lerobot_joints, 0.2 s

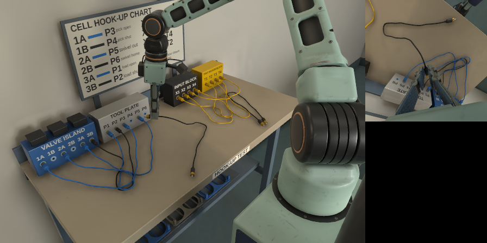R joints 48 49 65 99 -47 59 -14, 552 -15 147, 8 9 -99, -71 71 1, 13. Torso joints 413. Base. Camera -83 446 620, 61 -56 -55, -69 -72 -4
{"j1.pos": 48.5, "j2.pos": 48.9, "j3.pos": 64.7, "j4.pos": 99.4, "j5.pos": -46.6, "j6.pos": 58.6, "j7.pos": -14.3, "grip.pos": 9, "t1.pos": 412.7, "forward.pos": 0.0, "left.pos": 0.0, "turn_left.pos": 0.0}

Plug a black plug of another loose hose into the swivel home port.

{"j1.pos": 45.1, "j2.pos": 49.2, "j3.pos": 59.4, "j4.pos": 93.8, "j5.pos": -45.4, "j6.pos": 58.1, "j7.pos": -2.5, "grip.pos": 0, "t1.pos": 412.3, "forward.pos": 0.0, "left.pos": 0.0, "turn_left.pos": 0.0}
